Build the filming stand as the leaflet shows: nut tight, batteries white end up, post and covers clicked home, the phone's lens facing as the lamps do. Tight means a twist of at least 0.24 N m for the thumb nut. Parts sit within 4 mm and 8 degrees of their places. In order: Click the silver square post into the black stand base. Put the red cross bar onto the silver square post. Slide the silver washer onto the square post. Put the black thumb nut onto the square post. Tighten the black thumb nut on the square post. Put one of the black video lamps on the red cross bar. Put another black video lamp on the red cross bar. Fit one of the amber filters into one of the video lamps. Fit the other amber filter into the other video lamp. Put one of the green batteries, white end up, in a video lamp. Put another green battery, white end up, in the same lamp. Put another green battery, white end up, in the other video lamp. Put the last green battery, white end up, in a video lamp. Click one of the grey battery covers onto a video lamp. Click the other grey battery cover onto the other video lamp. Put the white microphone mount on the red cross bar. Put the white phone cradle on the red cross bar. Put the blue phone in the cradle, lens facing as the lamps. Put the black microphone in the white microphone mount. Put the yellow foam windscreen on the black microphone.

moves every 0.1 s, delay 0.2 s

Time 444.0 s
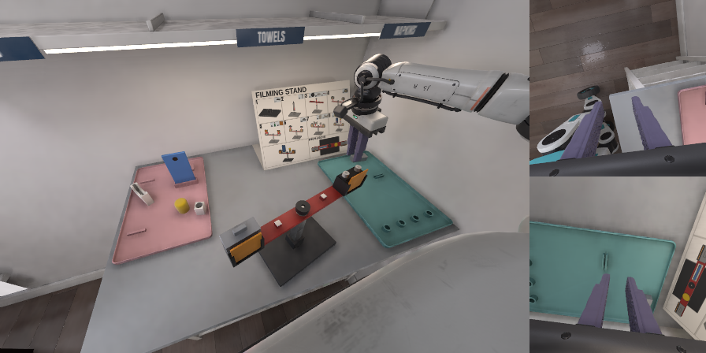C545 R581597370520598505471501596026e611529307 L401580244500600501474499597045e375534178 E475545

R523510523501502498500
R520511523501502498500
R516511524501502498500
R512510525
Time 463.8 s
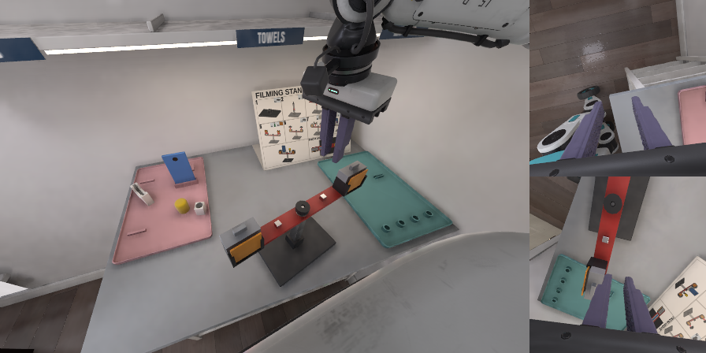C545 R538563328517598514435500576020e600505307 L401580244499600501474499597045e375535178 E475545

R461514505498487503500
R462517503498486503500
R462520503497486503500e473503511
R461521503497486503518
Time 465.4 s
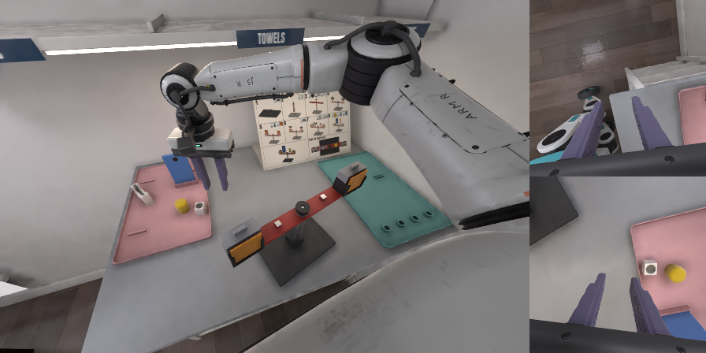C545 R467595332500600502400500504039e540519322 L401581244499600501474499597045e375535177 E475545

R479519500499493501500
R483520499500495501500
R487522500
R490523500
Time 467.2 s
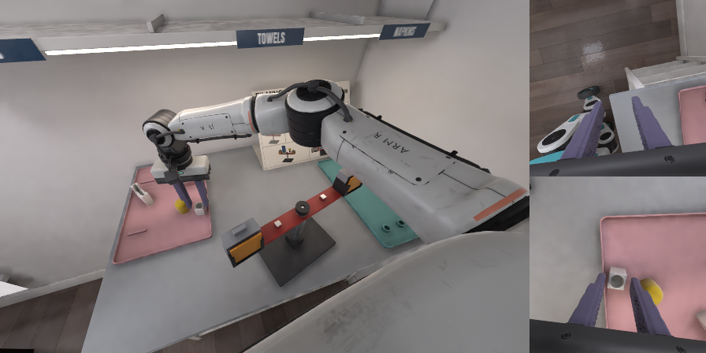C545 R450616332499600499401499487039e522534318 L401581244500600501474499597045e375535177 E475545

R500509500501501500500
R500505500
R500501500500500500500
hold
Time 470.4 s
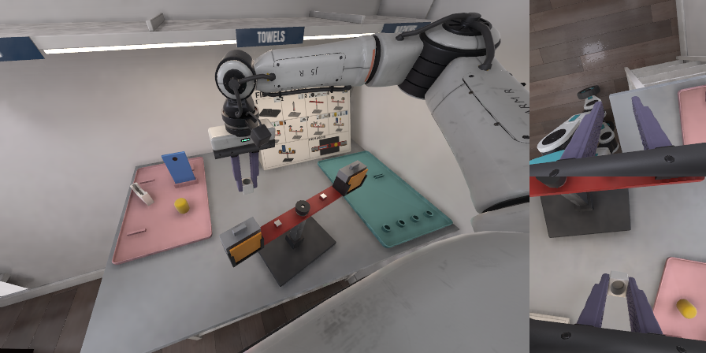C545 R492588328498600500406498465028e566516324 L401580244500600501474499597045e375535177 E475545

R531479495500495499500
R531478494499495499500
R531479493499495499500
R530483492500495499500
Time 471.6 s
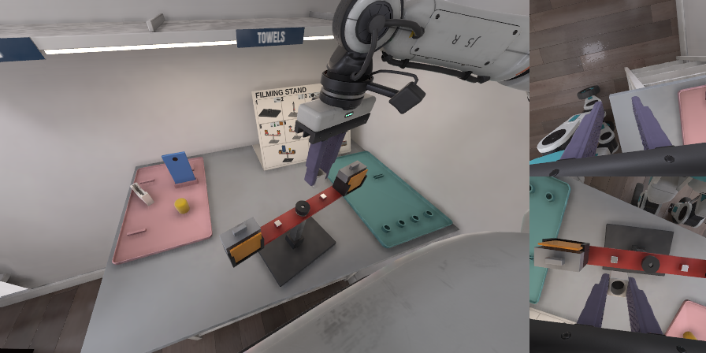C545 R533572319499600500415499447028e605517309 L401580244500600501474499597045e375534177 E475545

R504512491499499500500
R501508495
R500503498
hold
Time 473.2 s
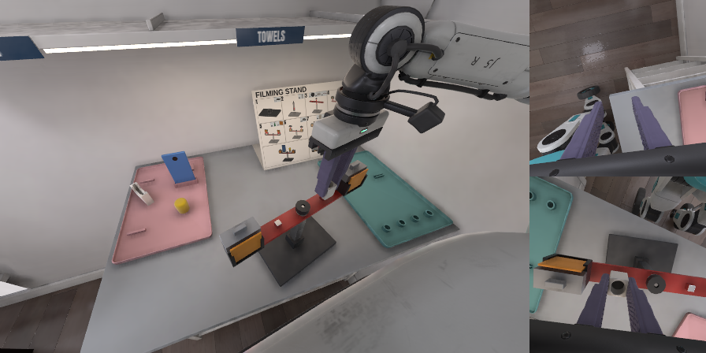C545 R537576315499600500416499446028e611521305 L401580244500600501474499597045e375534178 E475545

hold
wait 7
R499500500
R499501500
hold
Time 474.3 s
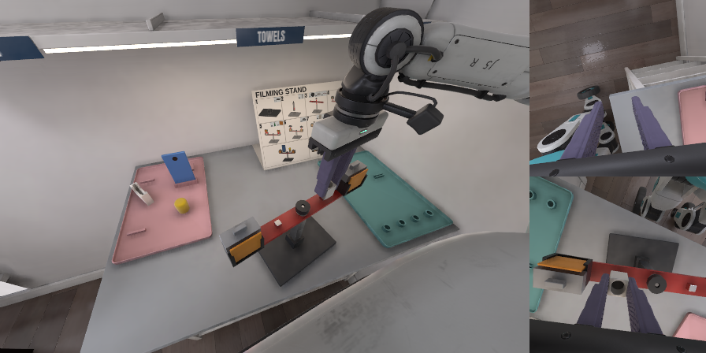C545 R537577315499600500416499445028e611521305 L401580244500600501474499597045e375534178 E475545

R500501499
hold
hold
hold
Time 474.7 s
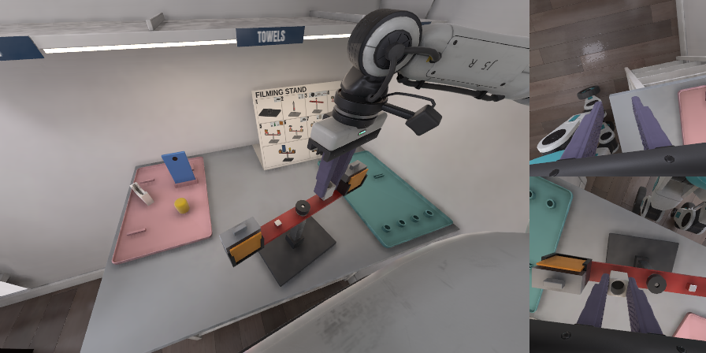C545 R537577315499600500416499446028e611521305 L401580244500600501474499597045e375534178 E475545

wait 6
R500501499
hold
R500502500
hold
R499502501
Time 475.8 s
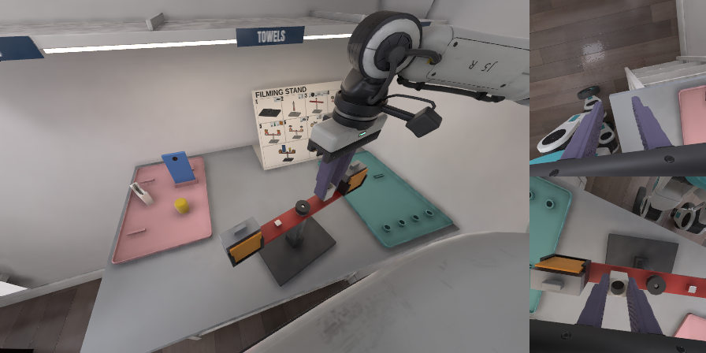C545 R537578315499600500416499446028e611521305 L401580244500600501474499597045e375534178 E475545

R499502501
R500500500
hold
hold
R499500500
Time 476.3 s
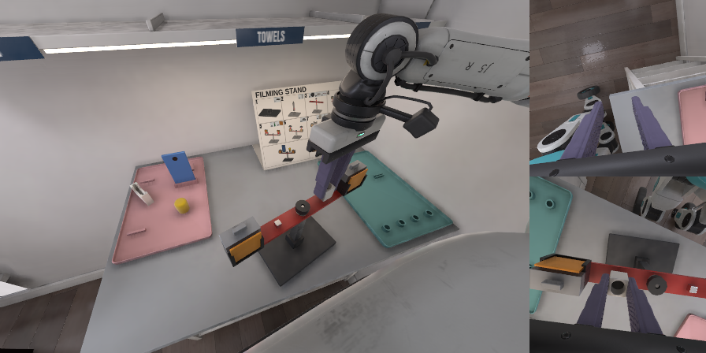C545 R537578315500600500416500445028e610521305 L401580244500600501474499597045e375534178 E475545

hold
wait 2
R500500499
R500499499
hold
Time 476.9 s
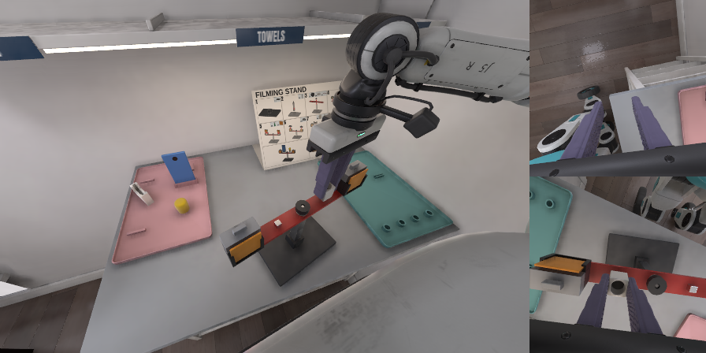C545 R537578315500600500416500446028e610521305 L401580244499600501474499597045e375534178 E475545

hold
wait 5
R501501500
hold
R501501499
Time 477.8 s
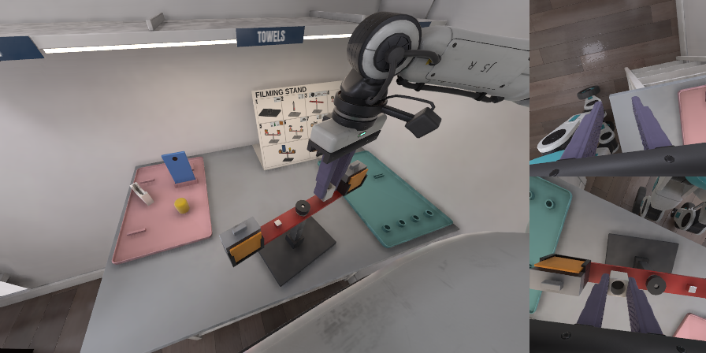C545 R537578315499600500416499446028e611521305 L401580244500600501474499597045e375534178 E475545

R500502499
hold
R500503499
hold
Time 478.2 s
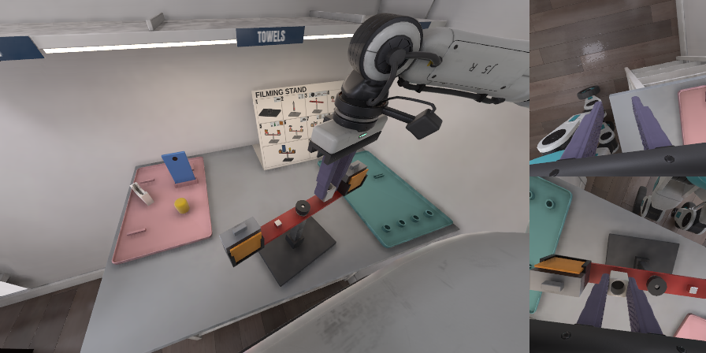C545 R537578315499600500416500446028e611522305 L401580244500600501474499597045e375534178 E475545

R500500500500500500500
hold
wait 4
R500500499499500500500
R500501499
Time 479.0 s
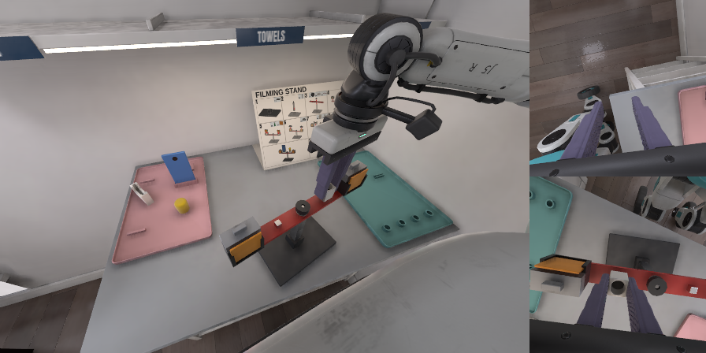C545 R537578315499600501416500445028e611522305 L401580244500600501474499597045e375534178 E475545

R501503499
hold
R500503499
hold
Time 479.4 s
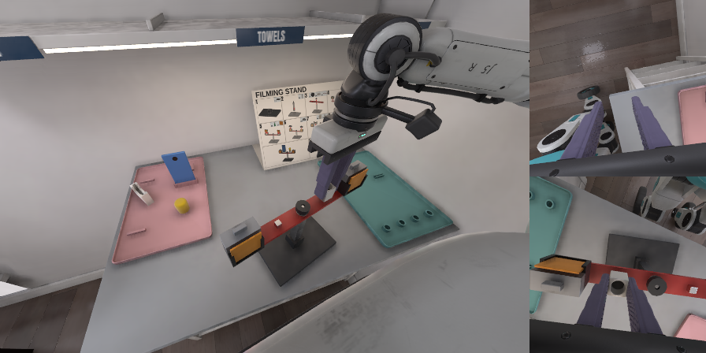C545 R537578315499600500416500445028e611522305 L401580244500600501474499597045e375534178 E475545

R501504499
hold
R500501499
R500501499
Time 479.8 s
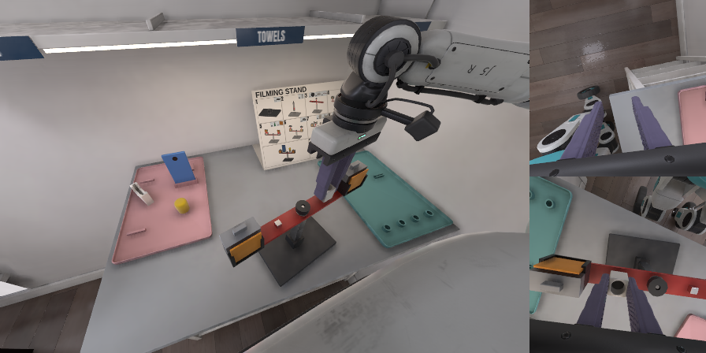C545 R537579315499600500416500445028e611522305 L401580244500600501474499597045e375534178 E475545

R500503499
R500504500500500500500
R500503500
R500503500
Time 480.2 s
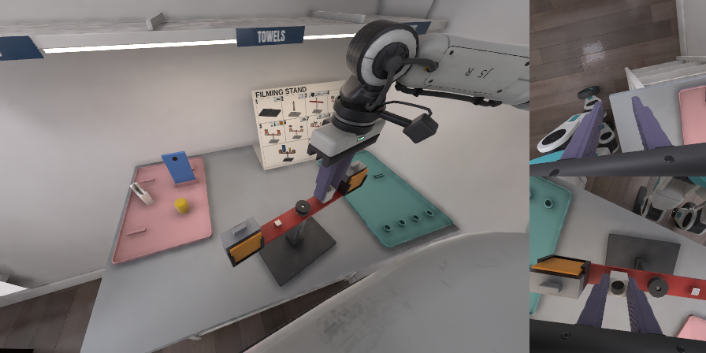C545 R537580315499600500416500445028e611522305 L401580244500600501474499597045e375534178 E475545

R500504500
R500504500
R500504500
R500505500
hold
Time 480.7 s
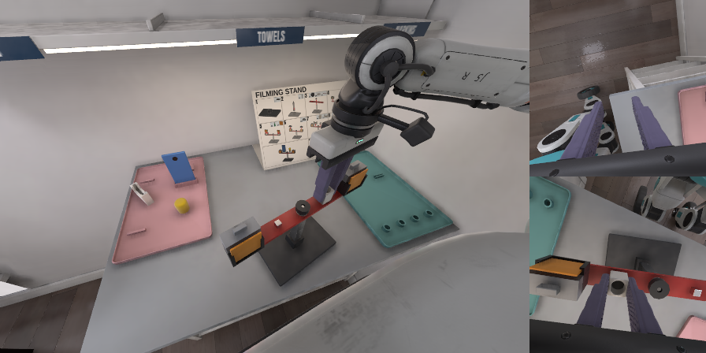C545 R537581315499600500416500445028e611523305 L401580244500600501474499597045e375534178 E475545

hold
R500504500
R501504500499500499500
hold
R500500500500500500500
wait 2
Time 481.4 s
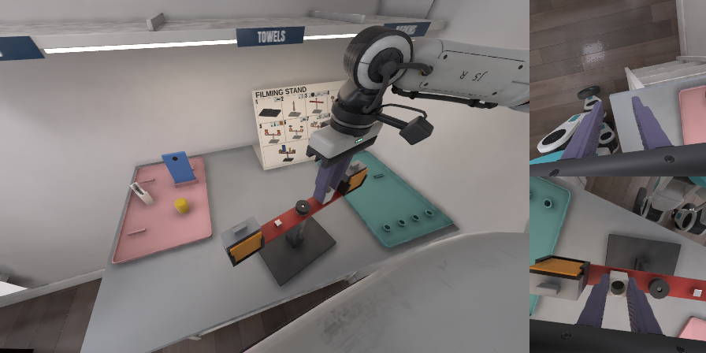C545 R537581315500600499416500445028e611523306 L401580244500600501474499597045e375534178 E475545

hold
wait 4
R500499501
hold
R500499500
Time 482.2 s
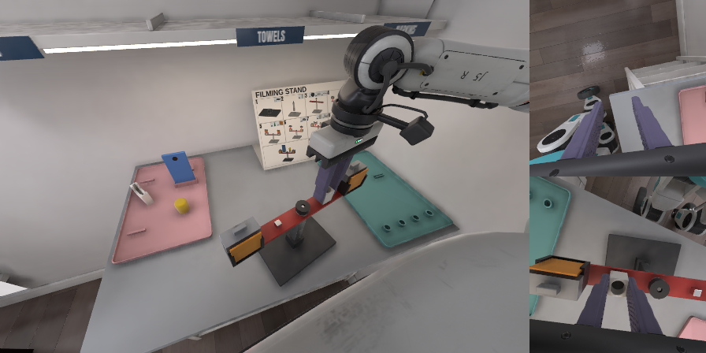C545 R537581315500600500416500445028e611523305 L401580244500600501474499597045e375534178 E475545

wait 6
R500500499
hold
R500500500
hold
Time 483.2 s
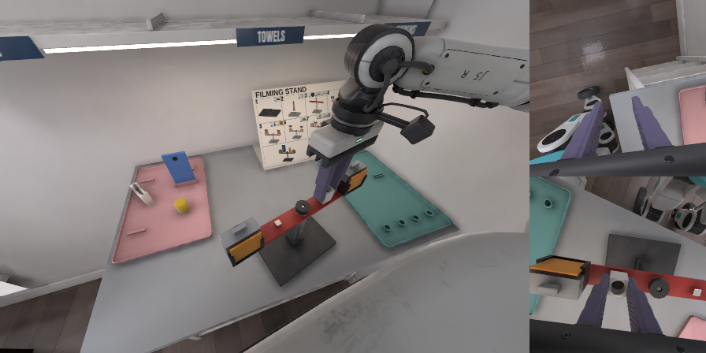C545 R537580315500600500416500445028e611523305 L401580244500600501474499597045e375534178 E475545

hold
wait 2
R500501500
hold
R500501500
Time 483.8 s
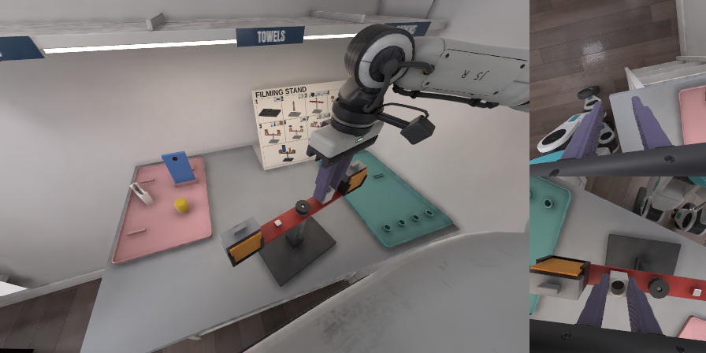C545 R537580315500600500416500445028e611523305 L401580244500600501474499597045e375534178 E475545

R500502500
hold
R500502500
hold
hold
R500503500
hold
hold
R500504500
hold
R500505500
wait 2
R499506500
hold
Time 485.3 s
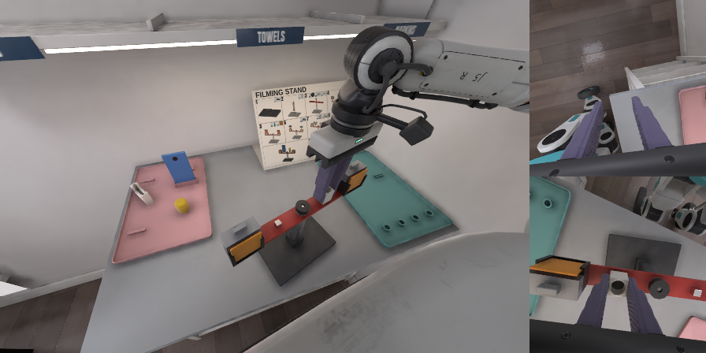C545 R537581315500600500416500445028e611523306 L401580244500600501474499597045e375534178 E475545

hold
R500507500
hold
R500500501
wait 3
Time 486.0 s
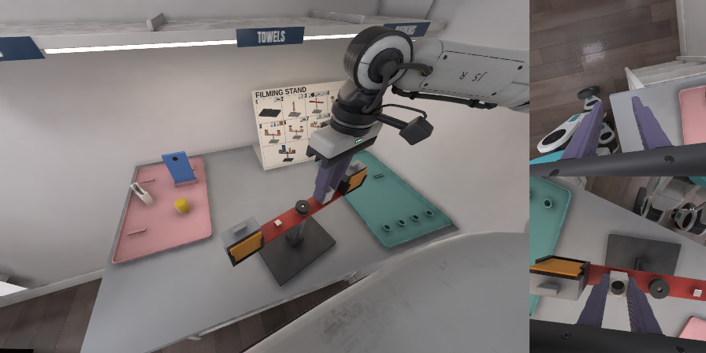C545 R537581315500600499416500445028e611523306 L401580244500600501474499597045e375534178 E475545

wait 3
R500500500
R500500499
hold
R500500500
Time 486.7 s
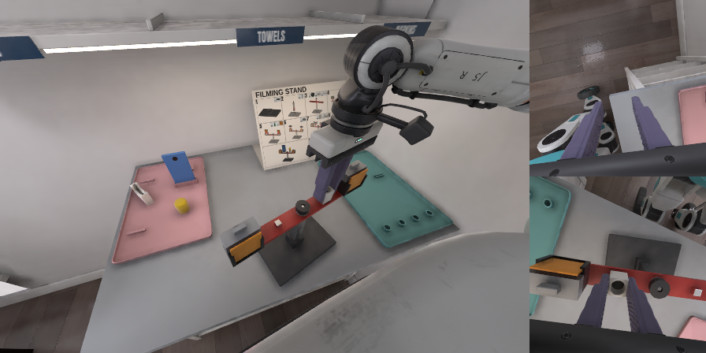C545 R537581315500600499416499445028e611523306 L401580244500600501474499597045e375534178 E475545

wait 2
R500499500
hold
R499499500
hold
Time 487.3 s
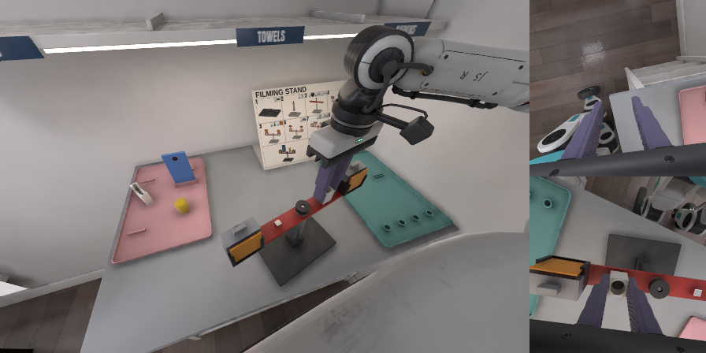C545 R537581315500600500416500445028e611523305 L401580244500600501474499597045e375534178 E475545

R500500500
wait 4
R500501500
R500502500
hold
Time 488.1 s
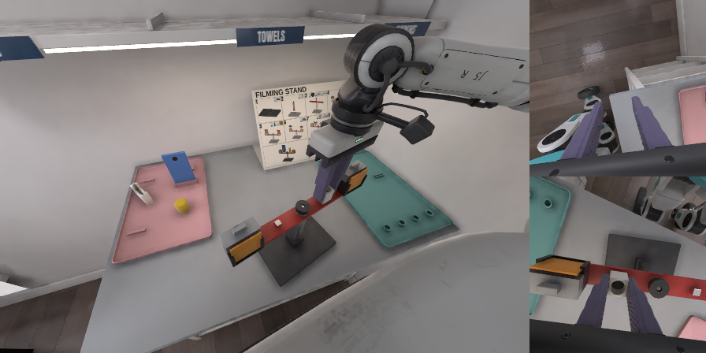C545 R537580315500600500416500445028e611523306 L401580244500600501474499597045e375534178 E475545

hold
R500501500
R500502500
hold
R500500500
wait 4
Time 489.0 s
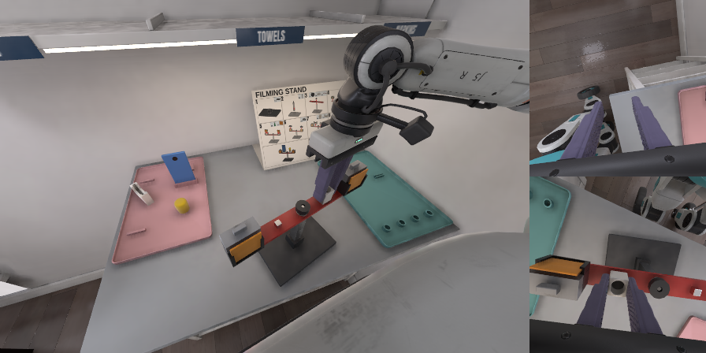C545 R537581315500600500416500445028e611523306 L401580244500600501474499597045e375534178 E475545

hold
R500500500500500500515
R500500500501500500511
hold
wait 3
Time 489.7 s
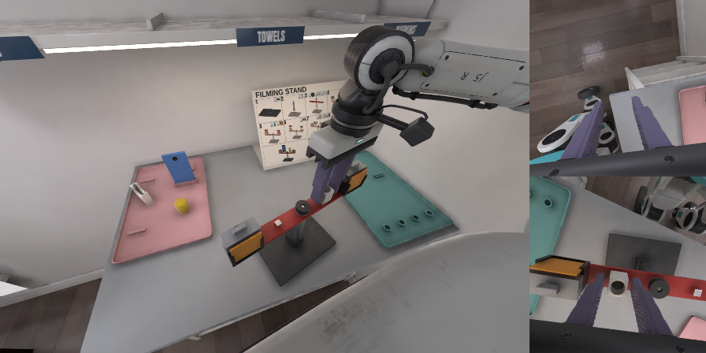C545 R537581315500600500416500445043e611523306 L401580244500600501474499597045e375534178 E475545

hold
hold
R501493500 L499502509500503501500
R501486499 L498504518500505501500
R500484500 L497505522500506502500
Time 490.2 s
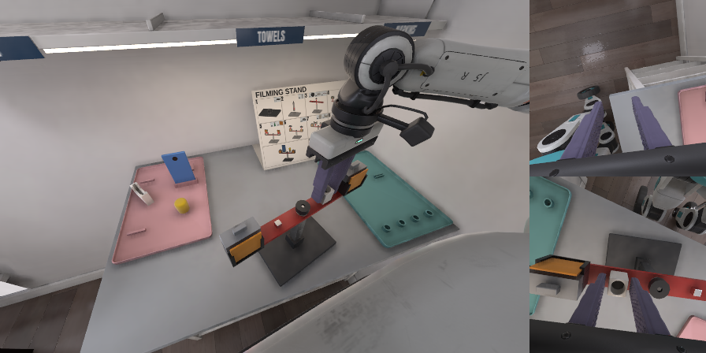C545 R537580315500600500416500445039e611523306 L401580244499600501475499597045e375534178 E475545

R499485501 L496506523500507502500
R499488502 L496507525500508502500
R497492504500499501500 L497507527500508502500
R493494509500498501500 L498508528500508503500
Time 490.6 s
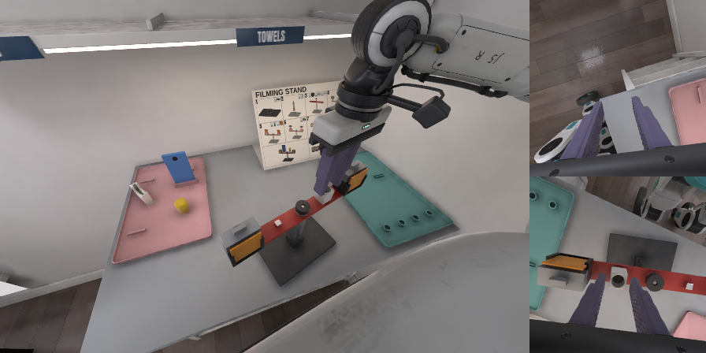C545 R537574315500600501416500445039e610521306 L399582254497600501485499599045e373534187 E475545

R490495515501498501500 L498510530501509503500
R487497520501498501500 L497511531501510503500
R485499522501498501500 L498510532500510503500
R485501522502497502500 L499510533500509503500e503499529
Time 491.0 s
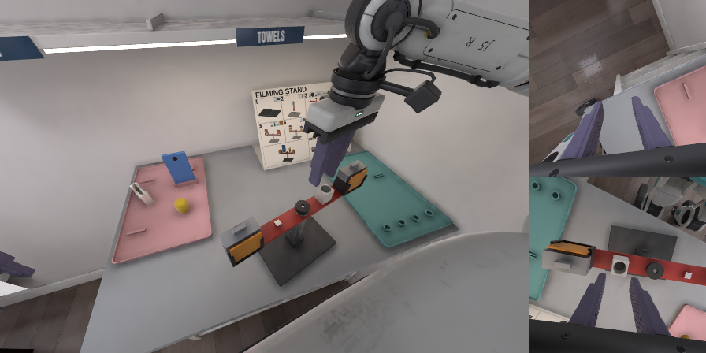C545 R534571320498600501418499443039e608520307 L398587267493600501498499600045e372535199 E475545

R487502521504497503500e493497504 L499511534501509503500
R488505519505497503500 L500510535501510503500
R488508518505496504500 L501510534501510502500
R489512519505496504500 L502510535502510502500
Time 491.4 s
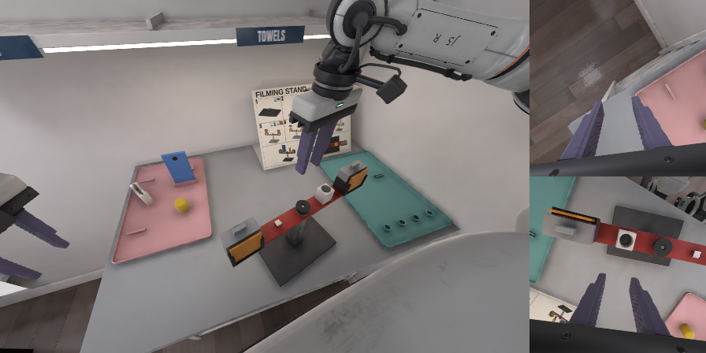C545 R527571330495600505420499440039e603519311 L397591282489599502513499599045e373535213 E475545

R489513520505497504500 L504509536502510502500
R489513519505497504500 L505510536502510503500
R489513518505496504500 L505512536501510503500
R489513517505497504500 L505512537501510502500
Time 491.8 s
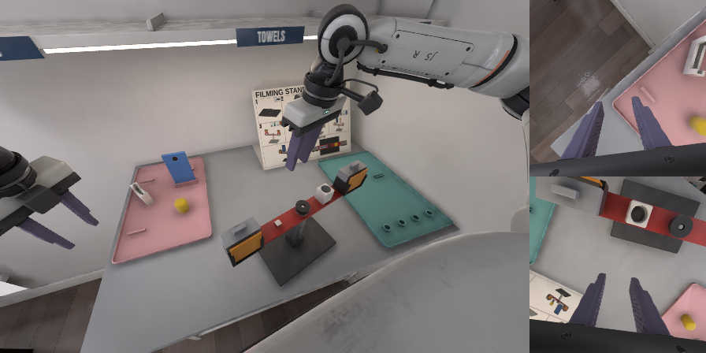C545 R522577338489599511424499435039e602520312 L399595298487599505528499596045e377537226 E475545

R490512516505497505500 L504511537502510502500
R491512515505497505500 L503510535502510502500
R492512514504498504500e502503500 L502509532501509502500
R492512515504498504500 L499509532501508502500
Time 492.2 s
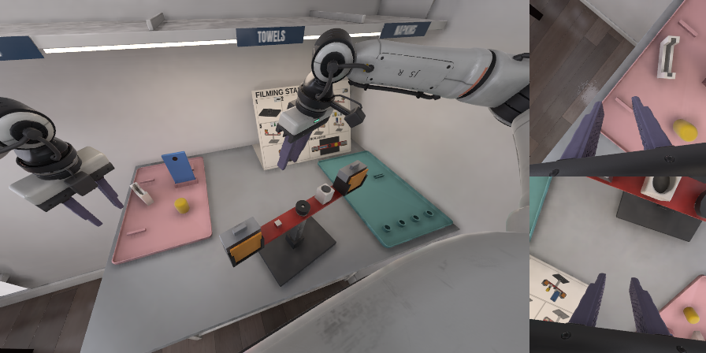C545 R518582345482597517427499431039e601524313 L400601314485598508543499590045e383538238 E475545

R492512515504497504500 L497509531502506501500
R493513514504497504500 L497509529502505501500
R494512513504498504500 L497508528501505501500
R494511512504498504500 L497508527501505501500
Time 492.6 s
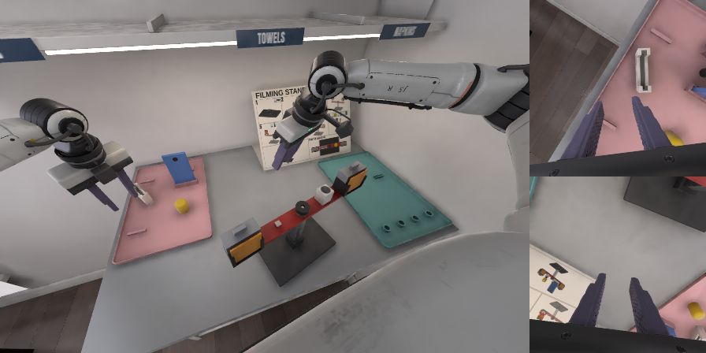C545 R514588352476595522430499429039e602526313 L400605328484598511552499585045e390540248 E475545

R494510511504498503500 L496507525501504501500
R494509510503498503500 L496507522501503501500
R495508509502499503500 L497507519501503501500
R498505505 L499505511
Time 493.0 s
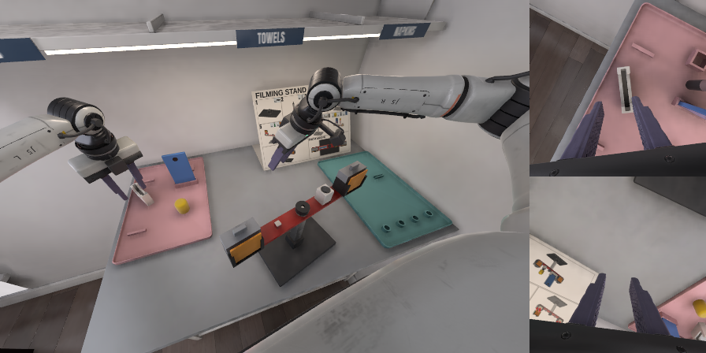C545 R511593357471592526432499426039e602529314 L398609339484598512558500581045e398541257 E475545

R499502501 L500501503501501500500
hold
hold
hold
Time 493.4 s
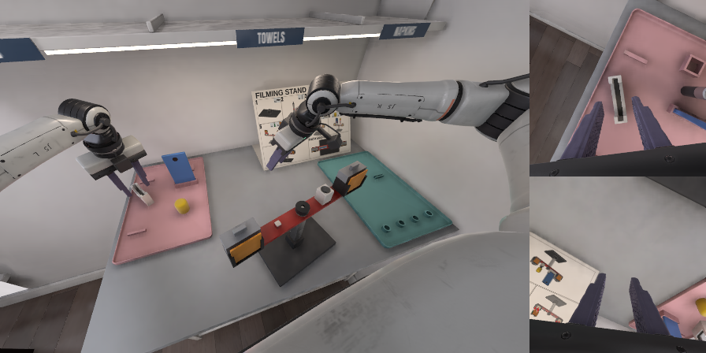C545 R510595359468591527433499426039e602530314 L398610343484598513560499580045e403542260 E475545

hold
hold
L499506501
L499512501500500500494
L499515501
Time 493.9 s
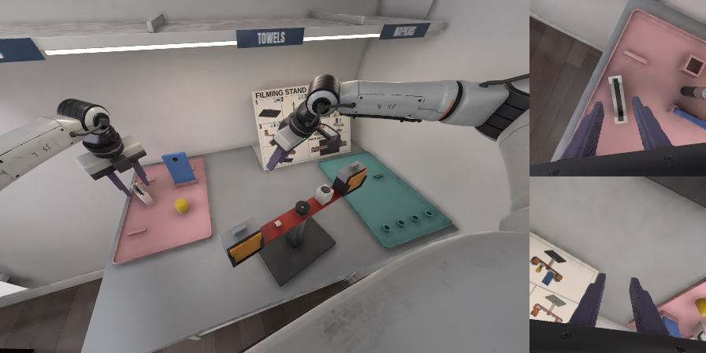C545 R510595359468591527433499426039e602530314 L398611343484598514560499580045e403542260 E475545

L498516502
L497518502
L497517501500499500496
L498514501
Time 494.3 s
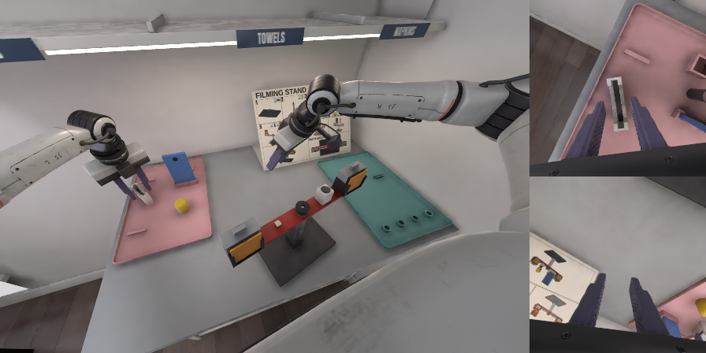C545 R510595359468591527433499426039e602530314 L397617344484598513560499580039e404545261 E475545

L499511501
L499506501
L500502501
hold
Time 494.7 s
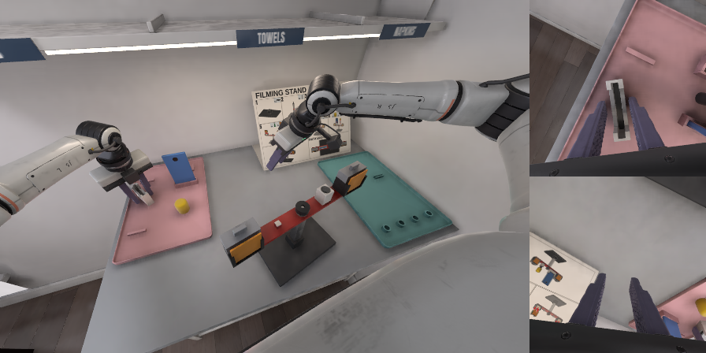C545 R510595359468591527433499426039e602530314 L396623344484598513560499580035e406548262 E475545

hold
L500500500500500500494
hold
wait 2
L500500500500500500494
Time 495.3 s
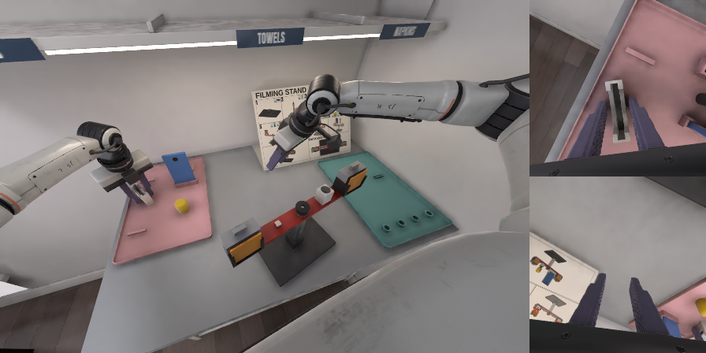C545 R510595359468591527433499426039e602530314 L396623344484598513560499580034e406548262 E475545

hold
L500500500500500500494
hold
hold
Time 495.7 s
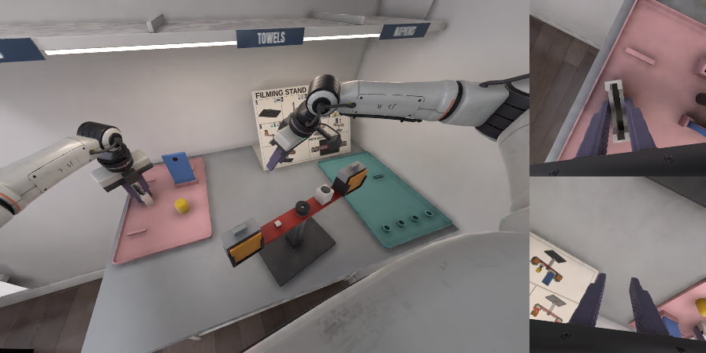C545 R510595359468591527433499426039e602530314 L396623344484598513560499580021e406548262 E475545

hold
L501491498500500500490
L501482497500501500490
L501479495501502500490
L502481493500503500500
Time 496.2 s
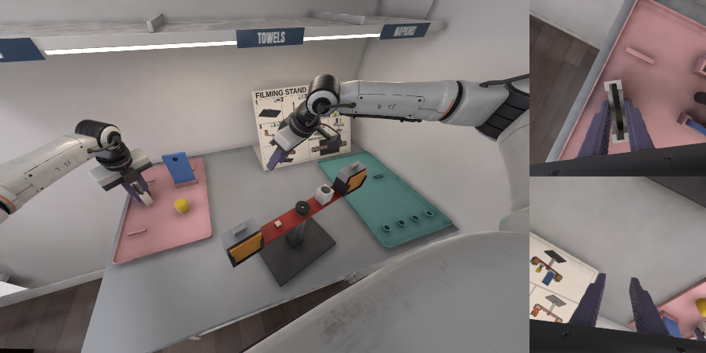C545 R510595359468591527433499426039e602530314 L397621344484598513560499580021e405548261 E475545

L504482489500505500500
L508482484500508500500
L513484478500510500500
L516485475499511500500
